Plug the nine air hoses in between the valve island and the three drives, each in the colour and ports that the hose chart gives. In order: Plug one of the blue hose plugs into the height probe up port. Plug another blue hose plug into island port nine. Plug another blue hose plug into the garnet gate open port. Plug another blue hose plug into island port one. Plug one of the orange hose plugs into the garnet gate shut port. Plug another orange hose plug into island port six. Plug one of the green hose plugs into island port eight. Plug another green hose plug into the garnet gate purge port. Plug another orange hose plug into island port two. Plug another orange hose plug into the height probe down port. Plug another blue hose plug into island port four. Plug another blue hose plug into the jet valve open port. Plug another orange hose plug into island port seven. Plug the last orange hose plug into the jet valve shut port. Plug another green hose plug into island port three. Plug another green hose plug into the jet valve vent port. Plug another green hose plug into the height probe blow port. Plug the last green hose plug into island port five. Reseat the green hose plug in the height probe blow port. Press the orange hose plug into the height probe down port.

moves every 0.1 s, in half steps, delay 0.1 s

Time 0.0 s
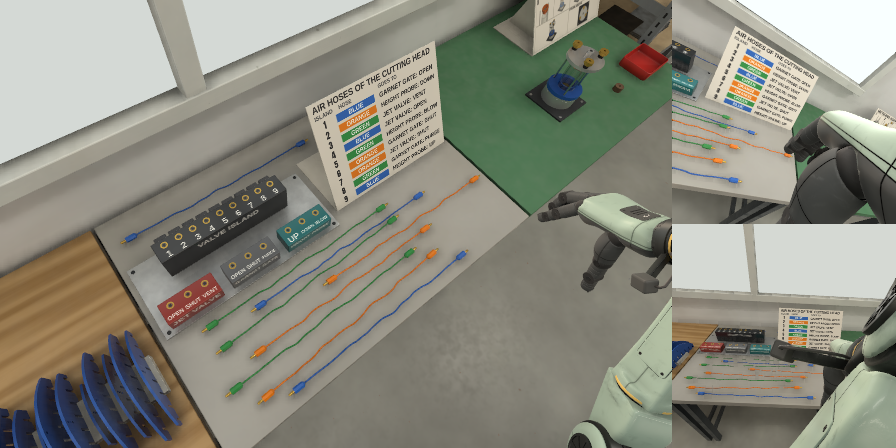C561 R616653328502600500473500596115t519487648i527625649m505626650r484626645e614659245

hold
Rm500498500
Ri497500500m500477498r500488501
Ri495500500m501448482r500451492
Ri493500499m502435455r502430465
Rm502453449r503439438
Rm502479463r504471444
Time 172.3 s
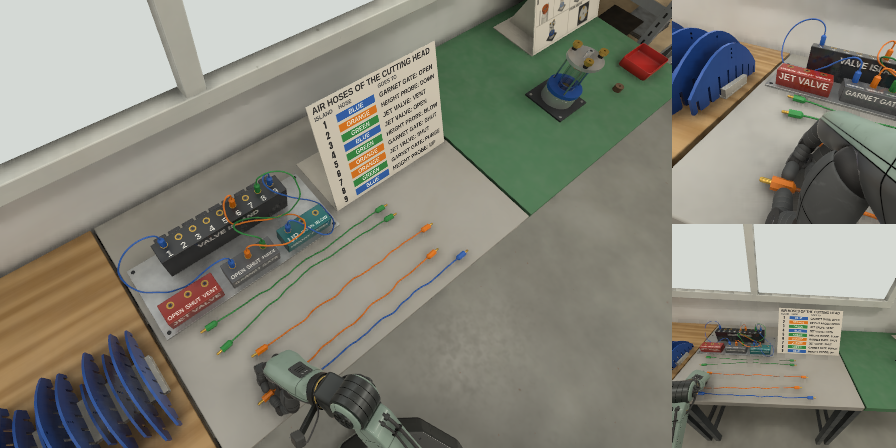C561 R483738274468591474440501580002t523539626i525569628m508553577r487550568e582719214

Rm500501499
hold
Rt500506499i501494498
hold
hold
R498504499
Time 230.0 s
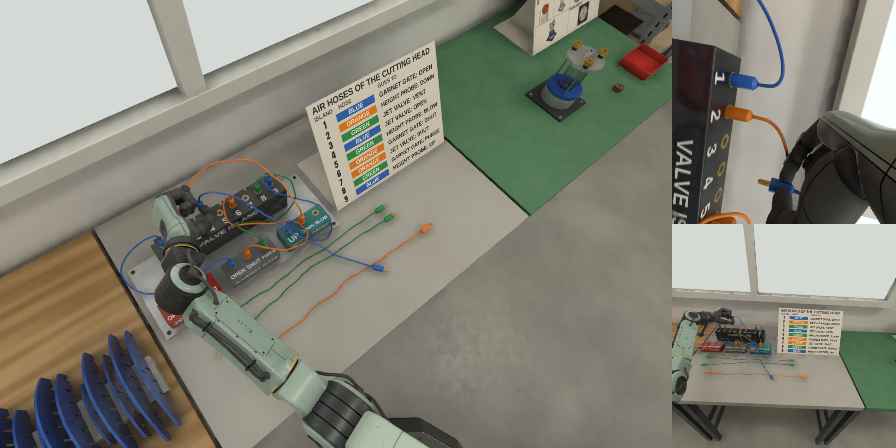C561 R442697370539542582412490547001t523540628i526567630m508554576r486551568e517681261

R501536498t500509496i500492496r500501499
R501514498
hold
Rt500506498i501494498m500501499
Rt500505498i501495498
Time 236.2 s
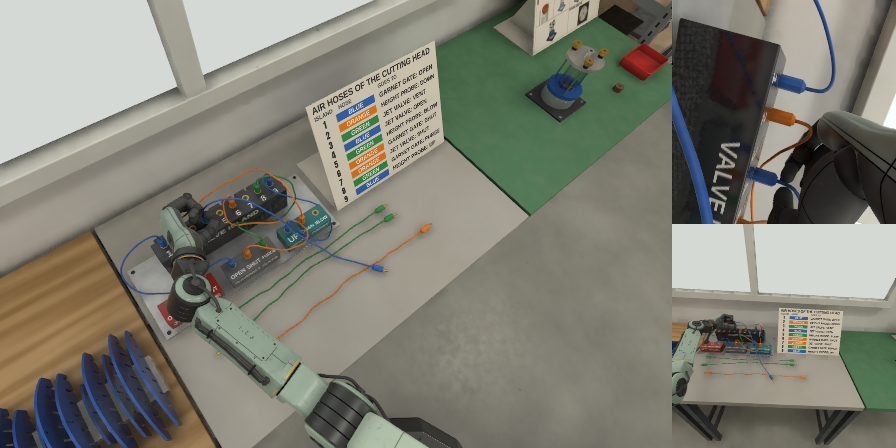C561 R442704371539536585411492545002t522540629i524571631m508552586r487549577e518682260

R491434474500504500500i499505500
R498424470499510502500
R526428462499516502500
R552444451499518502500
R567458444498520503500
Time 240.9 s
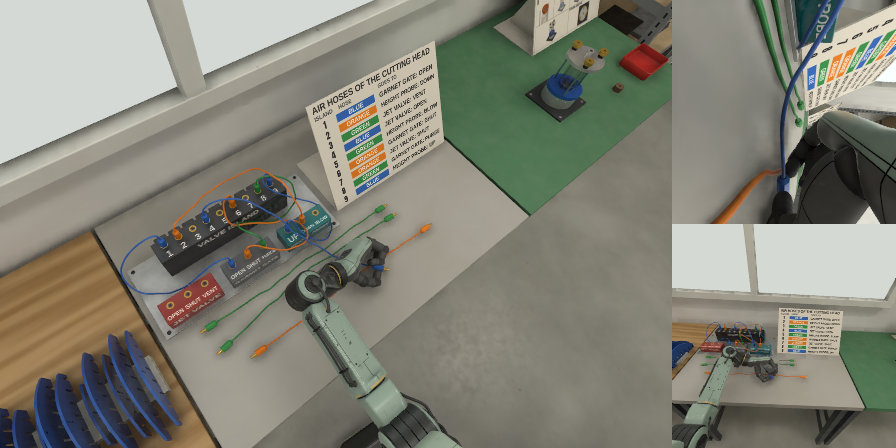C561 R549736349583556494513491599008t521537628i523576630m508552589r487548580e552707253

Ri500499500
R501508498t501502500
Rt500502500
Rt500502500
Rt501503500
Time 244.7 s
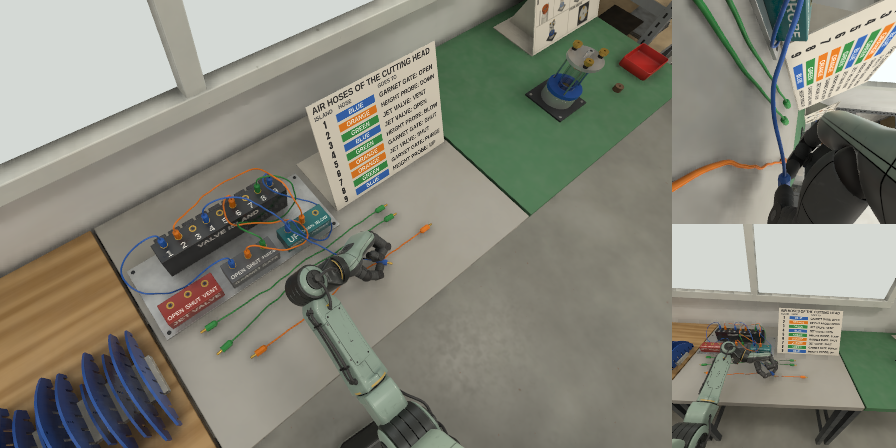C561 R550728349583556494513492599000t523544628i524573630m508554578r487551570e552706254

R508524488500506500500
R508522488500504500500
R506520492
R502518497500502500500
R500510500
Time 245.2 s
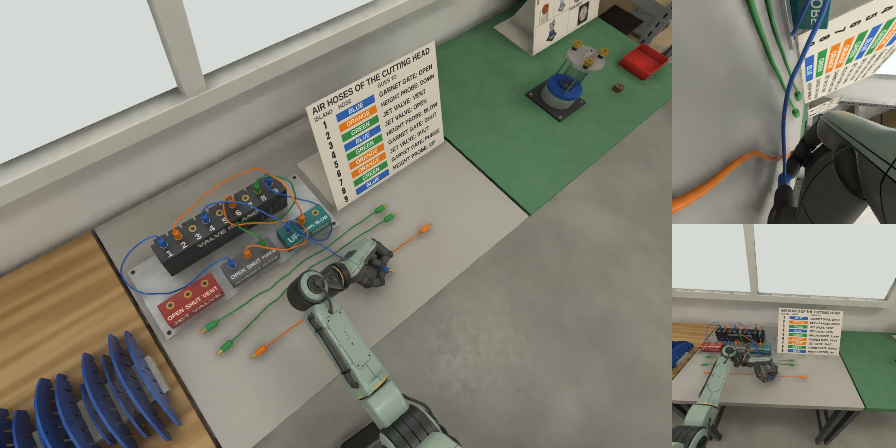C561 R552735347582556491517492598000t523544628i524573630m508554578r487551570e553707253

hold
R500500500
hold
Rt500502499
Rt500501500i500499500
R500498500t500499500i500501500
R500496500
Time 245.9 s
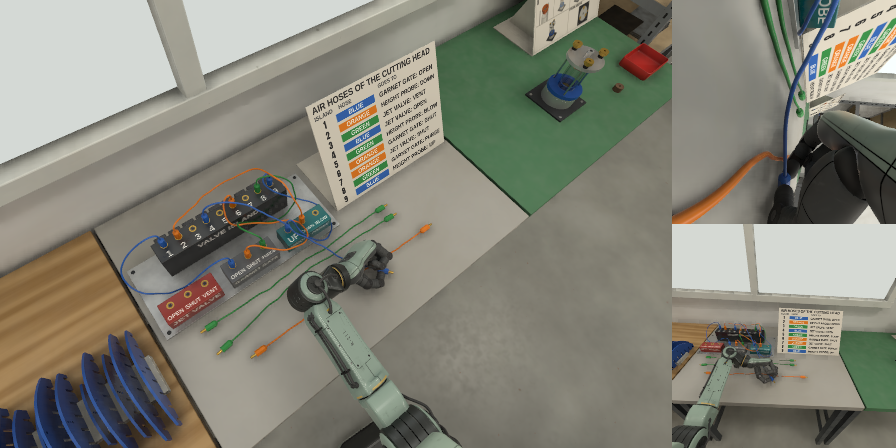C561 R552735347582556490517492598000t523544628i524574630m508554578r487551570e553707253

R500494500t500499500i500501500
R500486500t500499500i500501500
R501478498t500497500i499503500
R500480500500504500500t500495500i499504500m500500501r500500501
R500486500500506500500t500493500i500503500m500499506r500498505
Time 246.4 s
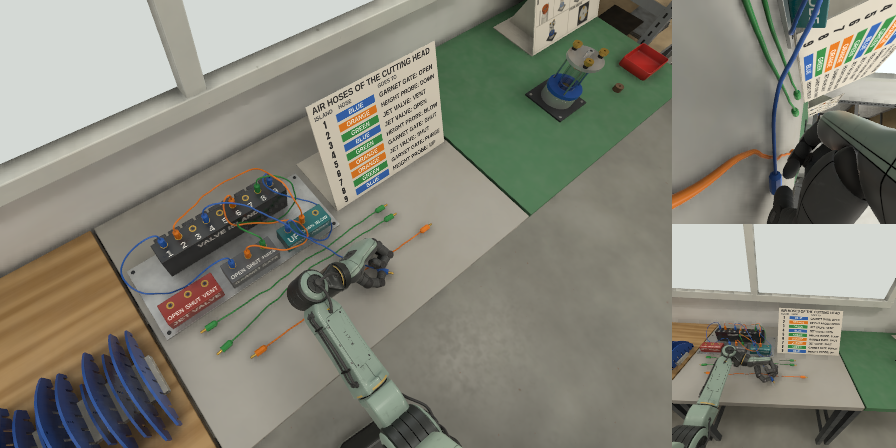C561 R552732346582556490517492598003t522542628i524576630m508554578r487551570e553707253

R500492500500504500500i500501500m500499508r500499506
Rt500496501m500499508r500499506
Rm500500505r500499505
Rm500500503r500499504
R500502500t500501500i500498500m500500502
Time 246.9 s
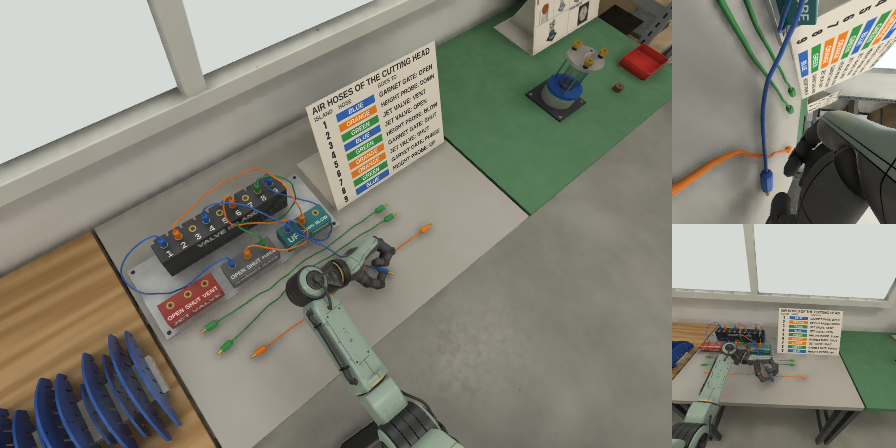C561 R552730346582556488520492598011t522535629i523579630m508552587r487549577e552706254

R501514503500494500500t500502499m500500501
R503526507500488500500t500504499i500496499m500500498r500500498
R504528505t499500500i500499500m500500501r500500501
R502522501t500502500i500497499m500500499r500500499
R500512500t500499501i500501501m500500502r500500501
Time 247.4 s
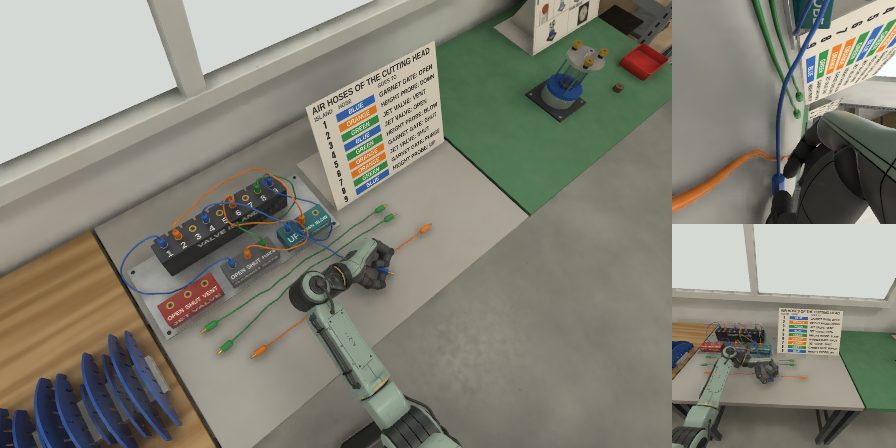C561 R552735347583556492515492599008t522537628i524576630m508552588r487549579e554708252

hold
hold
hold
Rt502501501i500497500
Rt502504501i501495500
Ri501494500
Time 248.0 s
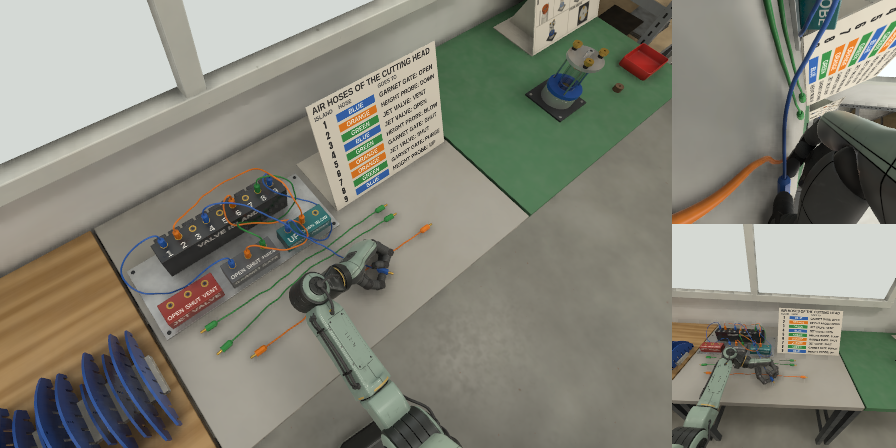C561 R552736348582556492515492599008t521537628i524576631m508552590r487549579e554708252

Ri501494499
R502506501t501502500i500494500
Rt501502500i500497500
Rt501500499i500498499m500500499
R504508498t502503498i501496497m500500497r500500497
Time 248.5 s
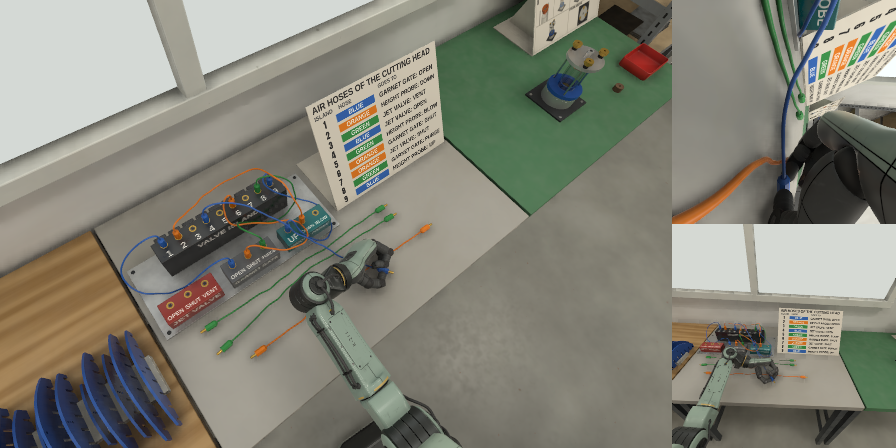C561 R552736348582556492515491599002t521540629i524570632m508552590r487549579e554708252

Rt502505497i501493496m500500496
Rm500500496r500500496
Rt502506498i501493497m500500496r500500497
Rm500500496r500500497
Rm500500496r500500497
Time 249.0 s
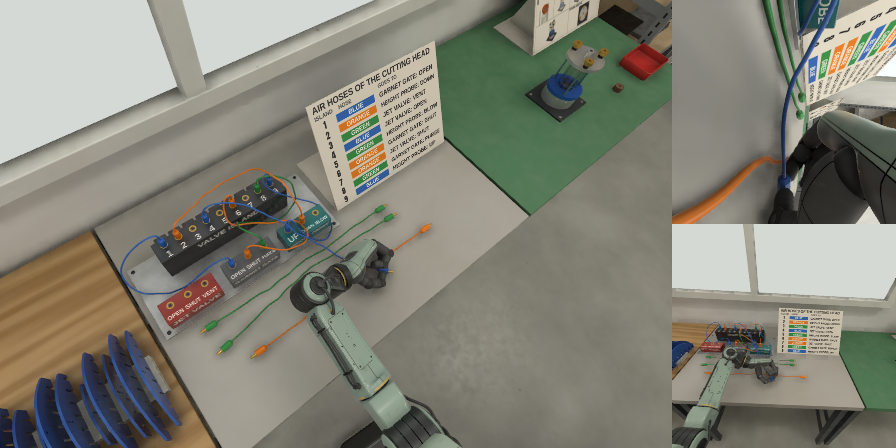C561 R552736348582556493515491599001t521541628i524569630m508552583r487549574e554708252

R499506497m500500496r500501497
R499502497
R499494497m500500496r500501497
R499484497
R498474499i501494498m500501497r500501497
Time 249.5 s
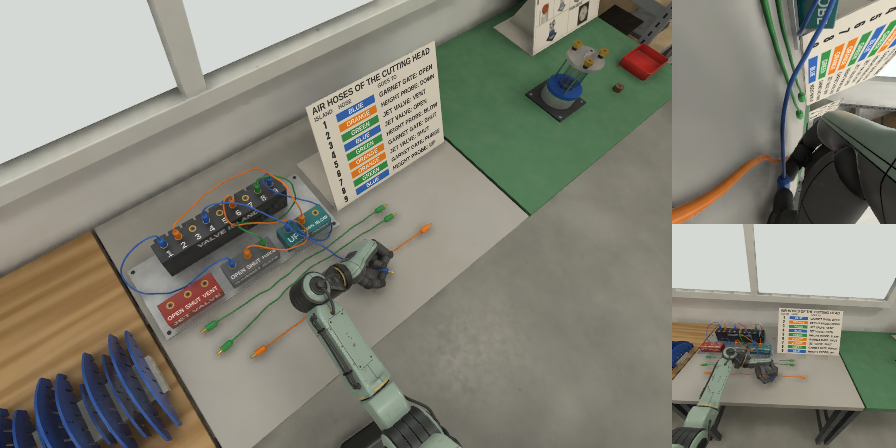C561 R552735347582556492515492599001t522541628i524569630m508552578r487550570e554708252

R500468500t500503499i500496499
R500466500t500502499i500497499m500501500r500501499
R500480500m500500501r500500501
R500494500m500500502
hold
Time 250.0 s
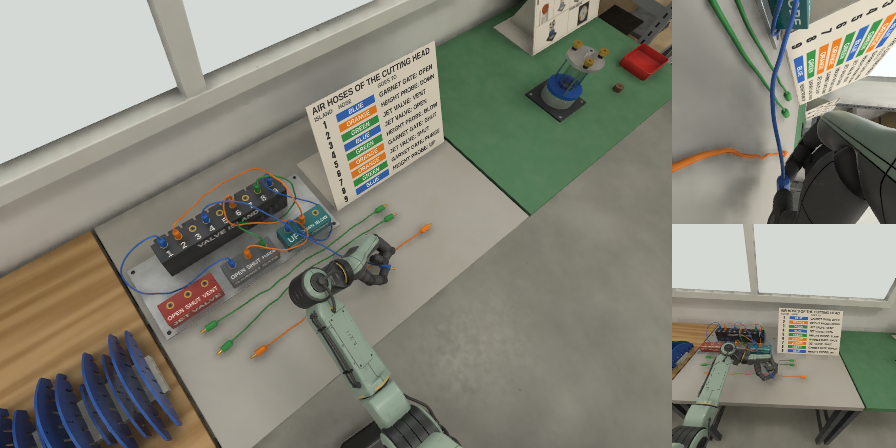C561 R552728347582556492515492599002t522540629i524569630m508553577r487551569e553707253

hold
R494476498499498502500t501504498
R483454496498496503500
R458446491495494511500i501496499
R432450486492490519500t501505498i501495498m500500499r500501499
R416456482492488523500t501506498i501494498
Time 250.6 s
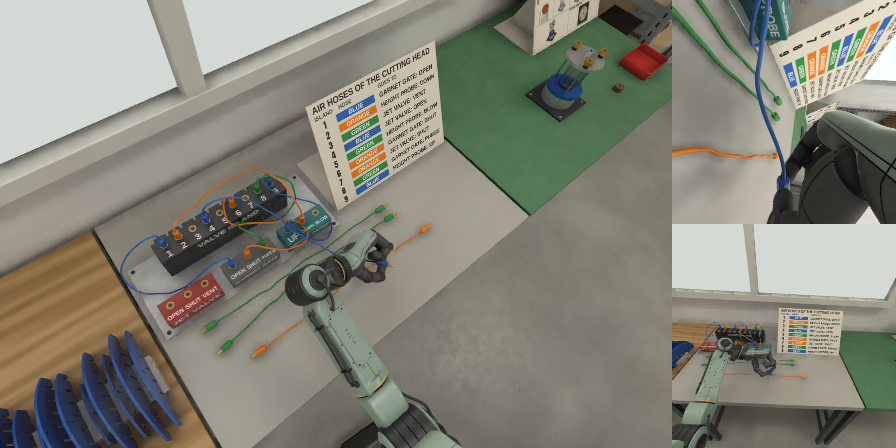C561 R545719346579561494511495599002t522540628i524569631m508553578r487551569e550705254

R408464479489486527500t501507497i501494497m500501498
R408472479487484530500t501508497i501493497r500500499
R411476481489484531500t501509496
R415480483489484531500i501492496
R417482483488484533500
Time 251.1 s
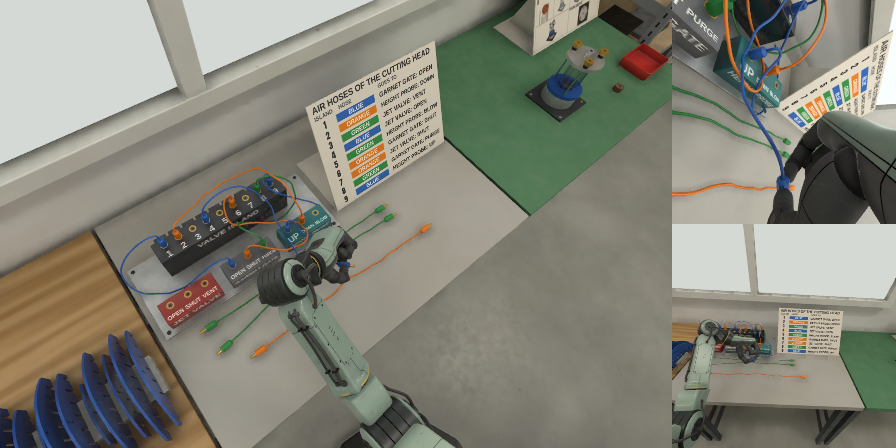C561 R519711340561579498496506600002t522540628i524568631m508554576r487551568e541700257

R420482482488484533500t501509496
R423482482488482533500
R426484484488482533500
R428486485486484532500
R430486486486484532500
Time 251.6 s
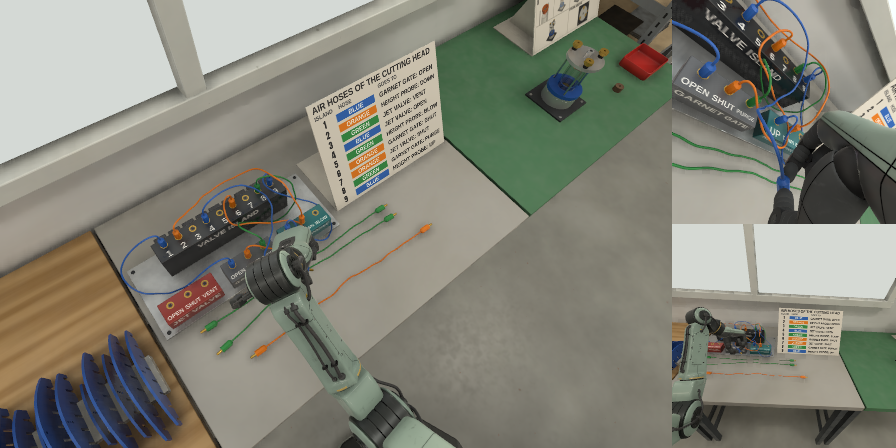C561 R499707336539592497478513597002t521540628i524568631m508554576r487551568e537697260

R429486488488484533500
R428486485488484533500
R426486484488484533500
R422486486488484533500
R422486486488484533500
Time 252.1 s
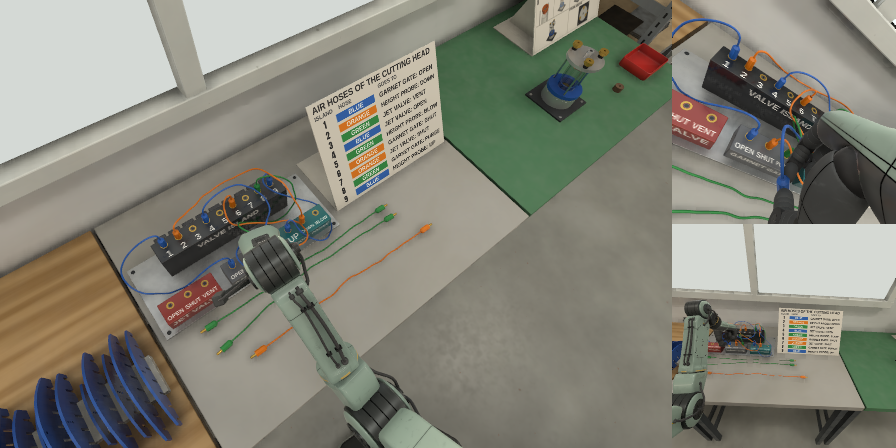C561 R477703331512599489459515590002t521540628i524568631m508554576r487551568e535694263

R422486486488484533500
R422488483488484533500
R419492481487484534500
R416500482487484534500
R410506483489484534500t502510496i502491495
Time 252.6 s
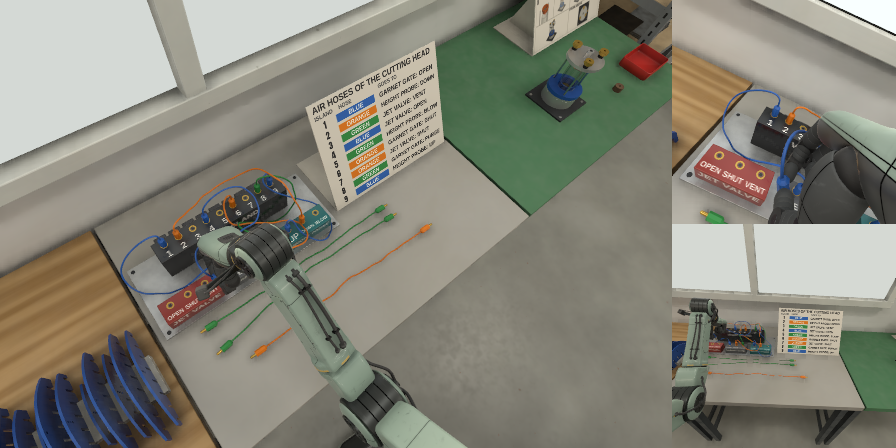C561 R451700325484596476439509579002t521540628i524568631m508554576r487551568e532690266

R407514483489484534500
R415532483489486531500
R428550485489488527500
R452560489492492523500
R475564495495494518500
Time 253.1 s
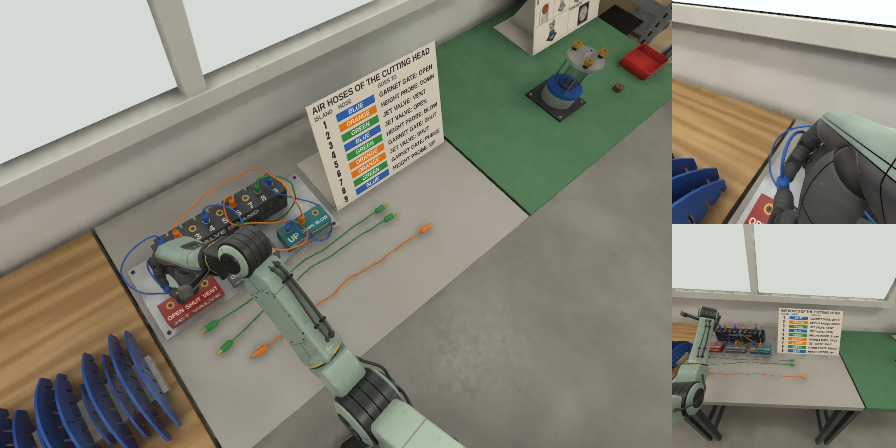C561 R427707320465586463427500568001t522541629i525568631m508554576r487551568e531689266

R491560499497496512500
R498550499
R501530498
Rt501508497i501492496
Rt501505498i500494498
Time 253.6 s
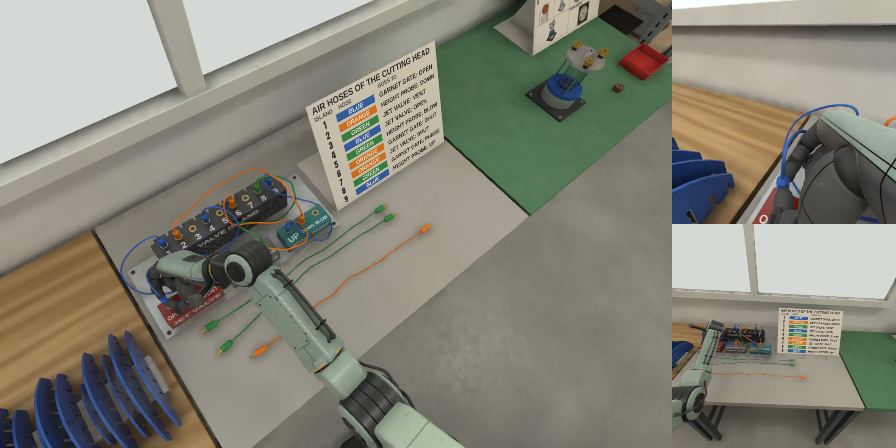C561 R425718319460582460425496566001t522541629i525568631m508554576r487551568e533691265

Ri500495498
Rt501505498i501495498
R502504501t501506498i501494497
R501510503499500502500t501507497i501493496
R501514503496500502500
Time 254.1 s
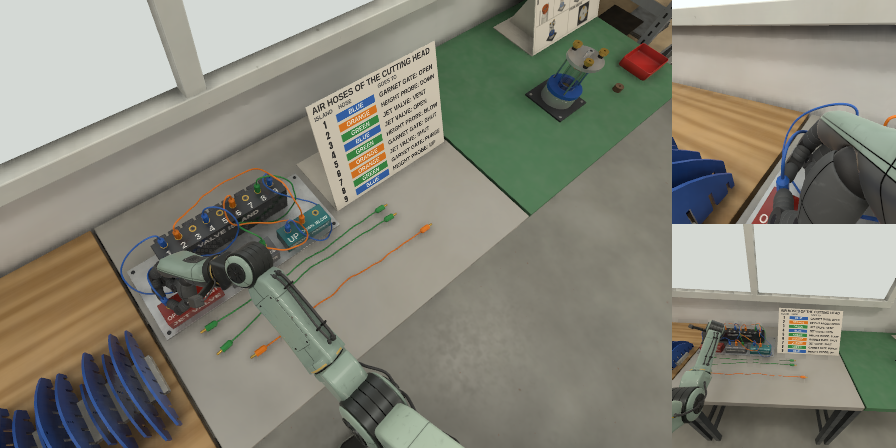C561 R425719319460582460425496566002t521540629i524568631m508554576r487551568e533691265

R501512503i501493497
R499510502
R500510500
R500510500
R501512498
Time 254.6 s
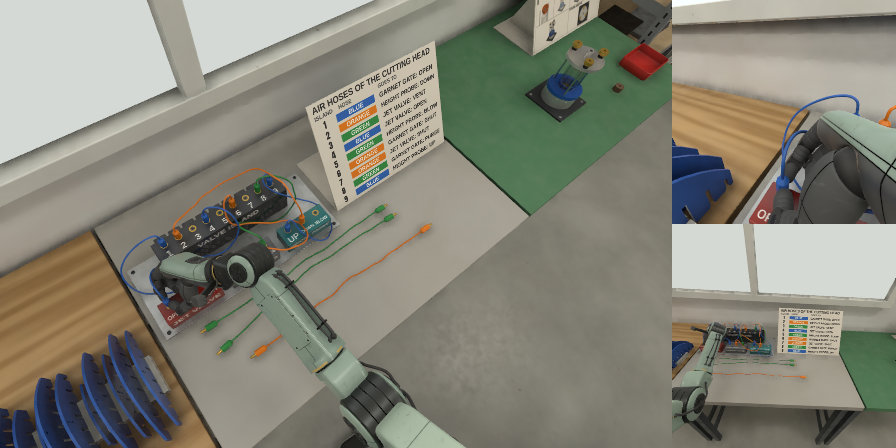C561 R425722319459581458425496566002t521540629i524568631m508554576r487551568e533691265

R499510497t502509497i502492496
Rt502510496i502490495
Rt502512495i502489494
Rt502513494i502488493
Rt502514493i503487492
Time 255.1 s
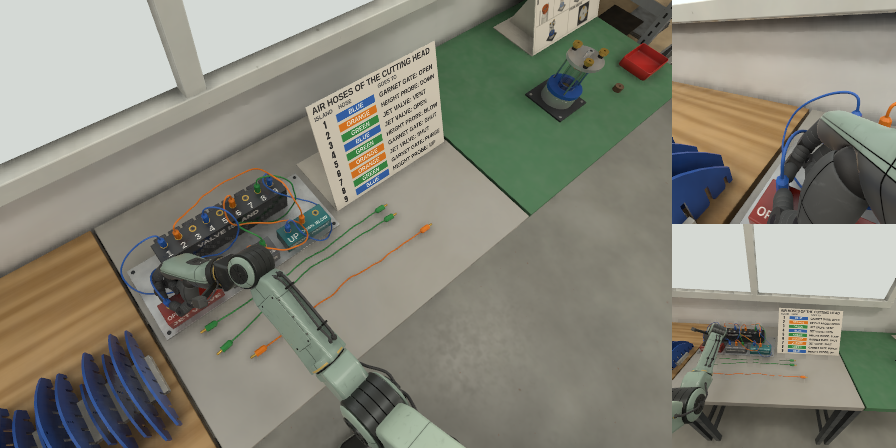C561 R425723319459581459425496566002t522540629i525568631m508554576r487551568e533691265

Ri503487493
R500502500t502509496i501493496m500499504r500499503
R497496501t501501499i497502498m500498509r500497508
R498490499t501497500i497507499m500499508r500498508
R498484499i498507500m500500507r500499507
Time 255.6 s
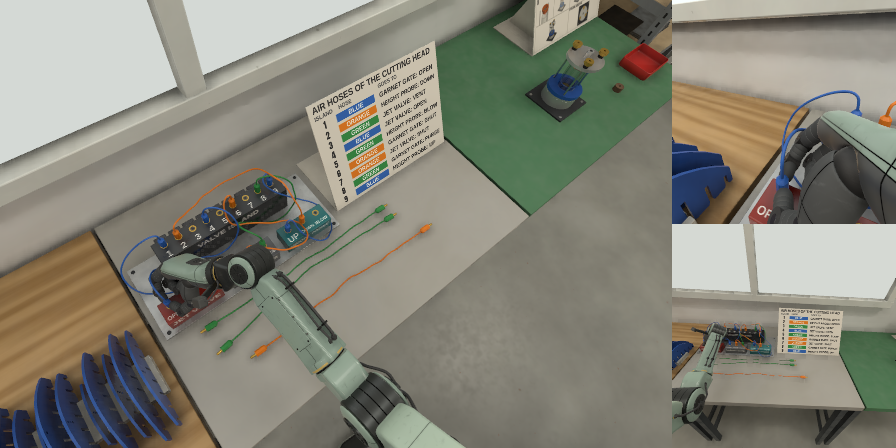C561 R425723319459581458425496566001t522541628i526569631m508553580r487550571e533691265

R499480497t500496500i498506500m500500506r500500505
R499480497t500498501i499502501
R501482498
R500482500
Rt500501500
